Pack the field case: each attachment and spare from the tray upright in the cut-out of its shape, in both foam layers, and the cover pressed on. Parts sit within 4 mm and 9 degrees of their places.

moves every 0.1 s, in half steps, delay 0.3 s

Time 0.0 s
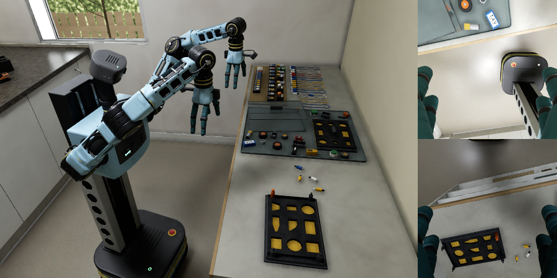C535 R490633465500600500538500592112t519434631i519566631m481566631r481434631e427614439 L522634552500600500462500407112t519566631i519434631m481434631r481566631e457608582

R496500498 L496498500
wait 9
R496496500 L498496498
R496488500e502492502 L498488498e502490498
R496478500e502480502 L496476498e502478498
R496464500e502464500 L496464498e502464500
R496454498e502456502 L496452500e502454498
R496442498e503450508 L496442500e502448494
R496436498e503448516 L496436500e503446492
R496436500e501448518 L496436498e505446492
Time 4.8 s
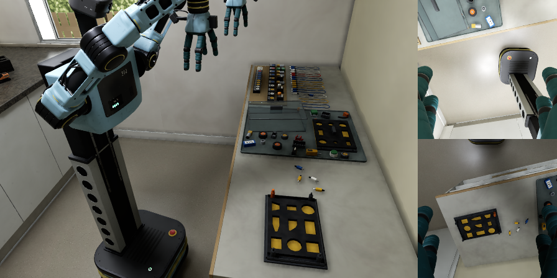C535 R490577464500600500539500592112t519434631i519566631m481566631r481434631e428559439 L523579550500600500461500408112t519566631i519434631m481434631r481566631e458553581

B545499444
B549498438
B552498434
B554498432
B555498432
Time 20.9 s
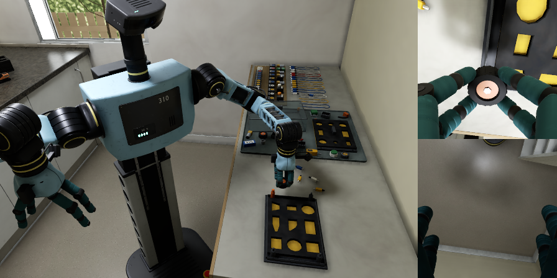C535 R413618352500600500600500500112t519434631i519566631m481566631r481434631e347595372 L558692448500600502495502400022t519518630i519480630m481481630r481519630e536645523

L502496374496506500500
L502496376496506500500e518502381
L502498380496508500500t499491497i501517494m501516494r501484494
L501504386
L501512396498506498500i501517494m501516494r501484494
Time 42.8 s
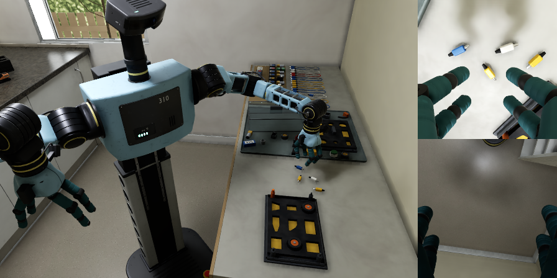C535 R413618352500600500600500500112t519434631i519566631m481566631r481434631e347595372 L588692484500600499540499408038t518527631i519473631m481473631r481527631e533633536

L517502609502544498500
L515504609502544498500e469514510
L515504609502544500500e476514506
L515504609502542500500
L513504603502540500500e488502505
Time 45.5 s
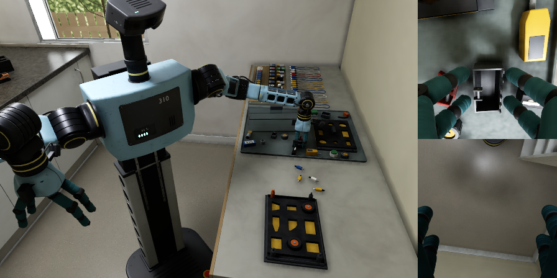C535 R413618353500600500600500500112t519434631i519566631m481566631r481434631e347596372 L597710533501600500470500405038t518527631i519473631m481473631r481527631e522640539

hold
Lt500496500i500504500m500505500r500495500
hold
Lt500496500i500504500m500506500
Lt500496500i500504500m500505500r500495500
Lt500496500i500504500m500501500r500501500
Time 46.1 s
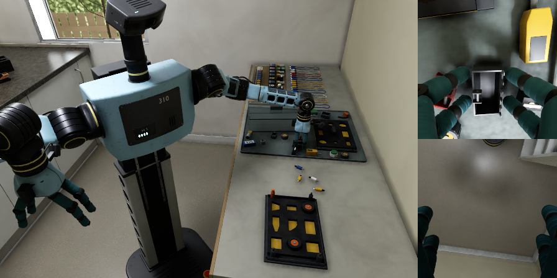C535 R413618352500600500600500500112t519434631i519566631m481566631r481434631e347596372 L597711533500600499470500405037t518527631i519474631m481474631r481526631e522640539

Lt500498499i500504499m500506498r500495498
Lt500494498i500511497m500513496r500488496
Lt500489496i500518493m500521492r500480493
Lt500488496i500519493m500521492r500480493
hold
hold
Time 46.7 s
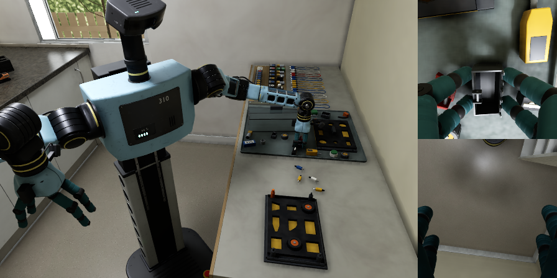C535 R413618353500600500600500500112t519434631i519566631m481566631r481434631e347596372 L597711533500600499470500405028t518522630i519478631m481479631r481522631e522640539

L498486500e498502498
L500472500
L500450500
L500434498
L497418484500504500500
L492414463500510502500
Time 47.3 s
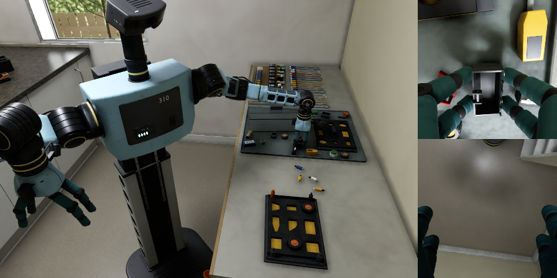C535 R413618353500600500600500500112t519434631i519566631m481566631r481434631e347595372 L597709533501600499470499405027t518522630i519479630m481479631r481522631e522640539

L484432433502522502500
L478458406502532502500
L477482390500538500500e511504493
L480492382498540502500
L480498382498542502500
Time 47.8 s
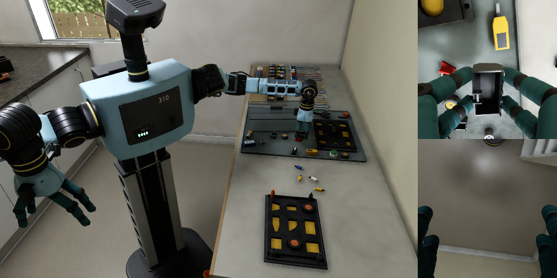C535 R413618353500600500600500499112t519434631i519566631m481566631r481434631e347595372 L596693526501600500462500407027t518522630i519479630m481479631r481522631e521636542

L478500382500542502500
L478500380498542500500
L478500378498542500500
L476498378498542500500
L476498380498542500500
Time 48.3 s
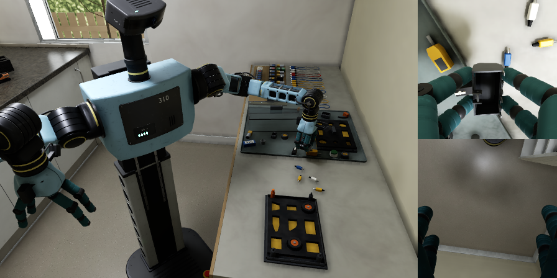C535 R413618352500600500600500500112t519434631i519566631m481566631r481434631e347595372 L592692503500600501438501421027t518522630i519479630m481479631r481522631e525636540

L476496380498542500500
L478496380498542502500
L478496378498542502500e576452443
L478498380498540502500e575448433
L479498390498538500500e555486431
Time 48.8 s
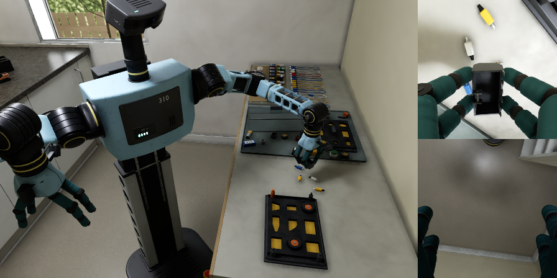C535 R413618352500600500600500500112t519434631i519566631m481566631r481434631e347595372 L587692474501600501415501447027t518522630i519479630m481479631r481522631e536631533

L483498399498534500500
L483498395496536500500
L481496389496538500500
L480496382498542500500
L478496380498542500500
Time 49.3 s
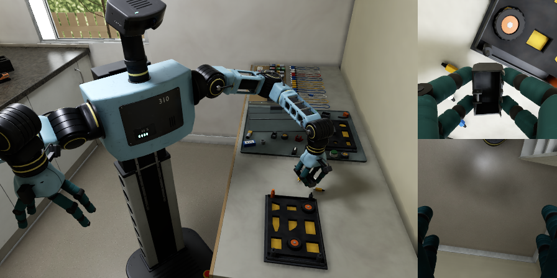C535 R413618352500600500600500500112t519434631i519566631m481566631r481434631e347596372 L583692451500600502404500471026t518522630i519479630m481479631r481522631e550626519

L478502384498540500500
L479508390498536498500
L484522413498530498500
L488540441498522498500
L492552469
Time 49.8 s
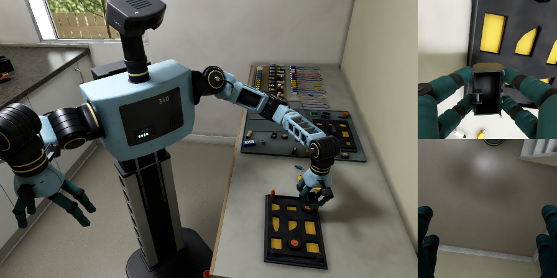C535 R413618352500600500600500500112t519434631i519566631m481566631r481434631e347596372 L579692426499600501400499501026t518522630i519479630m481479631r481522631e552640497

L497554490
L498544500
L498532504
L498520504
hold
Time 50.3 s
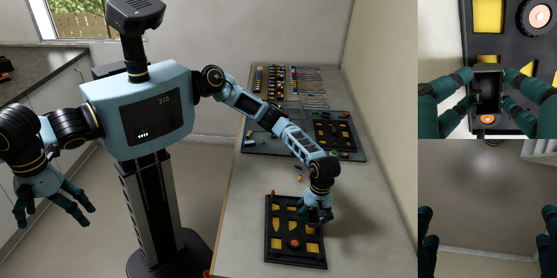C535 R413618352500600500600500500112t519434631i519566631m481566631r481434631e347596373 L576701413500600501401500516026t518522630i519479630m481479631r481522631e550644485

hold
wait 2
L500502500
L500506500
L502510500
L502510502
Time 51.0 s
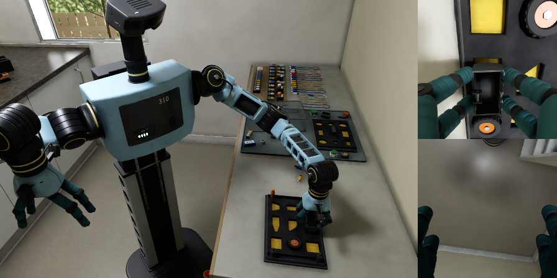C535 R413618352500600500600500500112t519434631i519566631m481566631r481434631e347596373 L576705413500600500401500516026t518522630i519479630m481479631r481522631e549646485

L500512502
L500512502e490508493
L500510502
L500508502
L498508502
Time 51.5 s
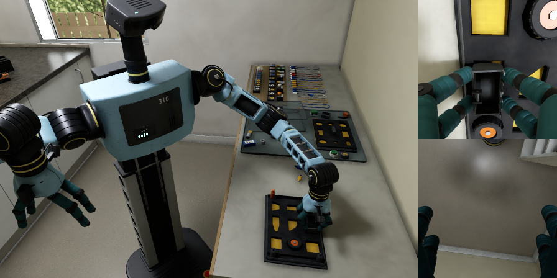C535 R413618352500600500600500500112t519434631i519566631m481566631r481434631e347596373 L577707413500600500401500516026t518522630i519479630m481479631r481522631e549646484

L498506502
hold
hold
hold
Lt500492498i500514495m500515495r500485495
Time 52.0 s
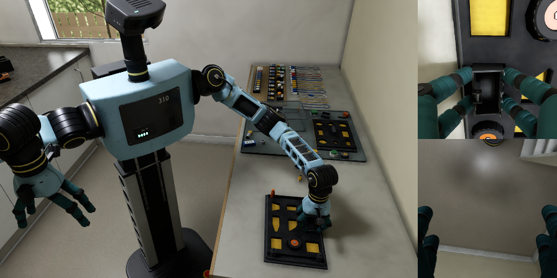C535 R413618352500600500600500500112t519434631i519566631m481566631r481434631e347595373 L577709413500600500401500516026t518522630i519479630m481479631r481522631e548647483

Lt500497500i500505499m500505499r500495499
Lt500501500i500499500m500499500r500501500
Lt500503500i500497500m500497500r500503500
Li500497500m500497500r500503500
Lt500502500
Li500498500m500497500
Lt500501500i500498500r500501500
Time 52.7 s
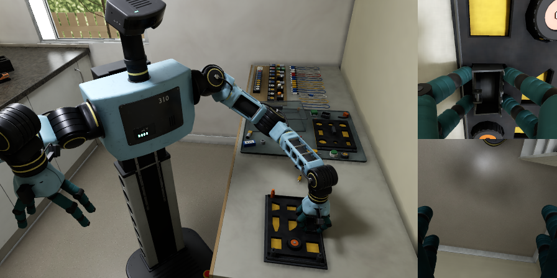C535 R413618352500600500600500500112t519434631i519566631m481566631r481434631e347595373 L577709413500600500401500516030t518524631i519477631m481477631r481524631e548647484

Lt500501500i500498500r500501500
hold
Lt500501501m500499500r500501500
Li500499500r500501500
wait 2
L500486502
L500472502
L500450504
L499436508500498500500
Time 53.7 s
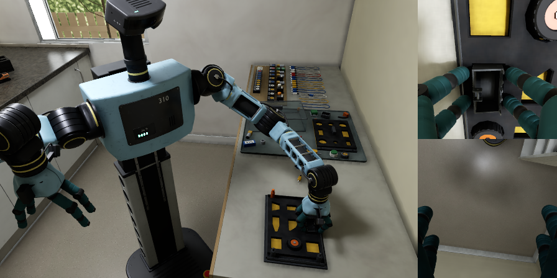C535 R413618352500600500600500500112t519434631i519566631m481566631r481434631e347595373 L577709413500600500401500516037t518527631i519473631m481473631r481527631e548647484

L506428530500488500500
L514432557500478500500
L523452584500466502500
L527474600500460502500e504476584
L531492610500456502500
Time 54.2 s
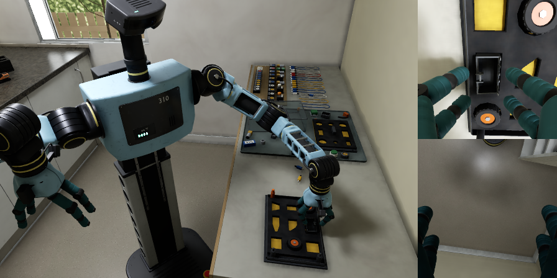C535 R413618352500600500600500500112t519434631i519566631m481566631r481434631e347595373 L577701413501600500401501515038t518527631i519473631m481473631r481527631e550644486

L531498614500454502500
L530500616502454502500
L530500616502454500500
L531500614502454500500e495424580
L529498612502454500500e491418572
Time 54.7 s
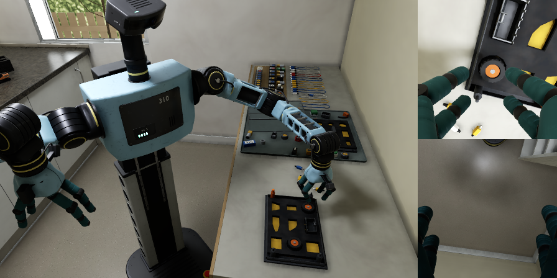C535 R413618352500600500600500500112t519434631i519566631m481566631r481434631e347596373 L583693435500600499401500485038t518527631i519473631m481473631r481527631e551637505

L527498606500456500500e480452561
L527500606502458500500
L529500610502456500500
L528498616502454500500
L528498616502454500500
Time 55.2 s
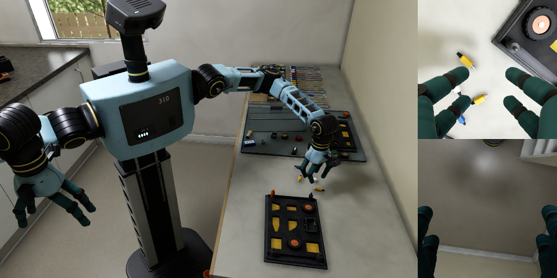C535 R413618352500600500600500500112t519434631i519566631m481566631r481434631e347596372 L590693459500600499413500451038t518527631i519473631m481473631r481527631e549622523

L528500616502454500500
L529500614504454500500
L529502606504456500500
L519504575504470500500
hold
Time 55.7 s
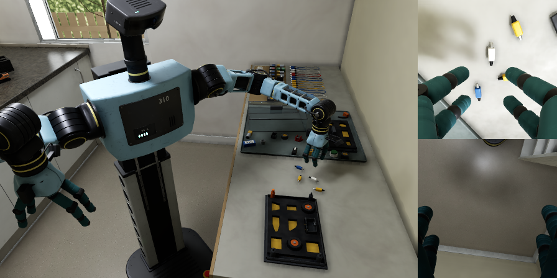C535 R413618352500600500600500499112t519434631i519566631m481566631r481434631e347596372 L596692480501600498431499428038t518527631i519473631m481473631r481527631e538630533

L499502514502496500500
hold
hold
hold
hold
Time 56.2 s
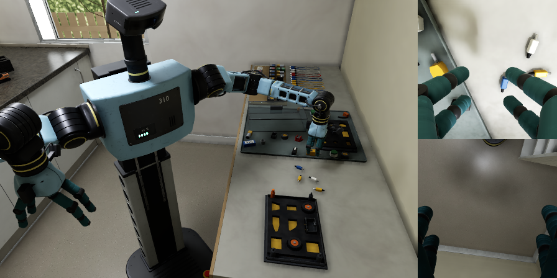C535 R413618352500600500600500500112t519434631i519566631m481566631r481434631e347596372 L601693497500600499450500413038t518527631i519473631m481473631r481527631e534632535

L507500539500484500500t500498499i500501500m500503499r500498500
L517500575500470500500t500493499i500508499m500509498r500492499
L524502600500460500500t500498500i500502500m500503500r500498500
L524506598500462500500t500494499i500509498m500509498r500491498
L519524577500468500500t501500500i500499500m500499500r500501500
L513542553502478500500i500500501m500499501r500500501
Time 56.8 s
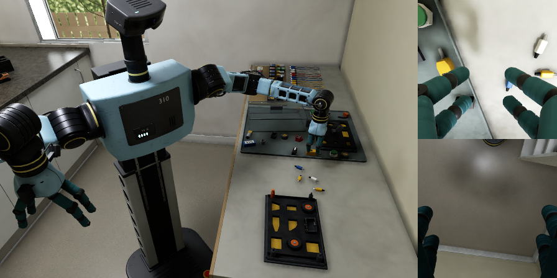C535 R413618352500600500600500500112t519434631i519566631m481566631r481434631e347596372 L602693503500600500457500410034t518525631i519474631m481475631r481525631e533632536

L506552528502488500500t500502501
L501550512r500501501
L500538504500498498500
L498526502
hold
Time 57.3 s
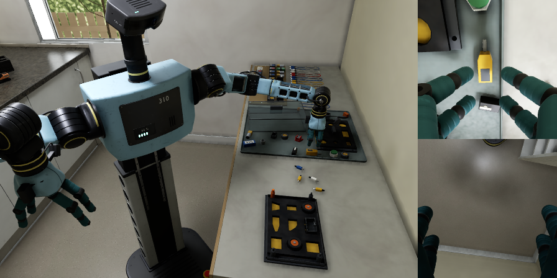C535 R413618353500600500600500500112t519434631i519566631m481566631r481434631e347596372 L606699518499600500477499403029t519522631i519477631m481478631r481522631e533633536

L498504500
hold
hold
hold
L498506500
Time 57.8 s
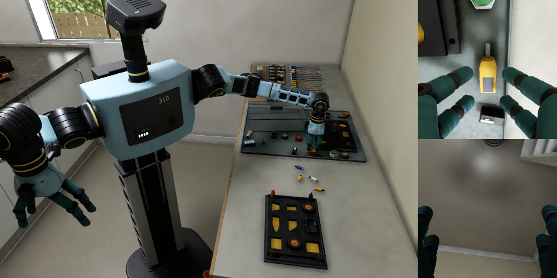C535 R413618352500600500600500500112t519434631i519566631m481566631r481434631e347596372 L606705519500600500478500402030t518523631i519477631m481477631r481522631e533635535

L496512500500498500500
L498520500
L498522502
L498522502
L498520502
L498516500
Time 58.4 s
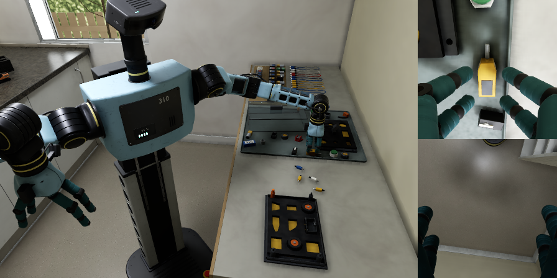C535 R413618352500600500600500500112t519434631i519566631m481566631r481434631e347596372 L606707518500600500479500402030t518523631i519477631m481477631r481522631e533635534

L500512500
L498506500
hold
L498500502
hold
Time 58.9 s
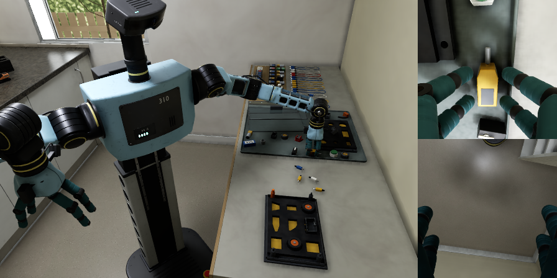C535 R413618352500600500600500500112t519434631i519566631m481566631r481434631e347596372 L606712519500600500479500402030t518523631i519477631m481477631r481522631e534636533

hold
Lt500494500i500506500m500506500r500494500
hold
Lm500506500
Lt500494500i500506500m500506500r500494500
Lt500497499i500504499m500505499r500495499
Lt500493497i500511495m500512495r500488495
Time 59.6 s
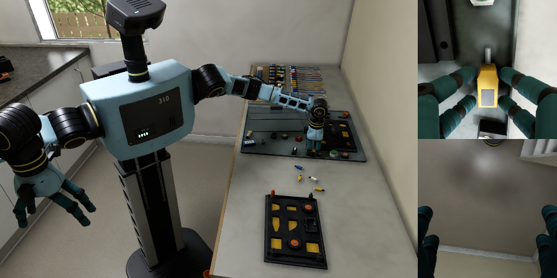C535 R413618352500600500600500500112t519434631i519566631m481566631r481434631e347596372 L606712519500600500479500402022t518519631i519481631m481481631r481519631e534636533

Lt500489494i500518491m500519491r500481491
Lt500488495i500519492m500520491r500480491
hold
hold
L500486500
L500470500
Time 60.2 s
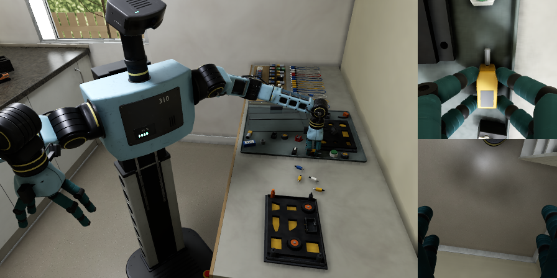C535 R413618352500600500600500500112t519434631i519566631m481566631r481434631e347596372 L606712519500600500479500402015t518515630i519484630m481483631r481516631e534636533

L500450500
L496434498
L491420487500504500500
L484414473500512500500
L467432448500524500500
